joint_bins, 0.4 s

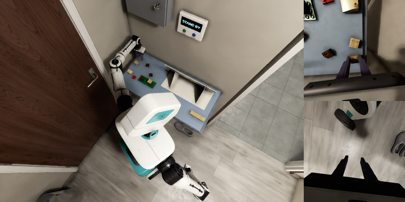R joints 25 42 -107 66 -146 24 -49, 190 -340 440, 0 0 -100, 87 50 0, 50. L joints 77 74 -83 47 91 -77 0, 436 700 891, 11 5 -99, -45 89 0, 31. Torso joints 379. Base. Camera -14 -182 2128, 21 34 -92, 82 -57 -2

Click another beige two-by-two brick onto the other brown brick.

128 128 128 128 128 128 128 100 137 137 133 145 122 115 122 0 128 128 128 128
